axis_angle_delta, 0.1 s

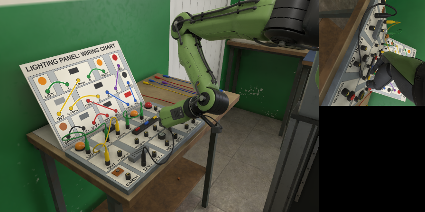R 105 -470 886, -61 -58 -54, 77 -61 -21, 12, tips 15 28 125, 15 66 125, 6 43 74, -10 40 66. Camera 707 -44 1332, -70 -54 -47, -62 79 1

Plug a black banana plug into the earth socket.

position: 0.0 0.0 -0.4; rotation: -0.05 -0.76 -0.64 5.9; gripper: 1.1; thumb: 0.0 0.0 0.0; index: -0.1 0.0 0.0; middle: 0.0 0.0 0.0; ring: 0.0 0.0 -0.1
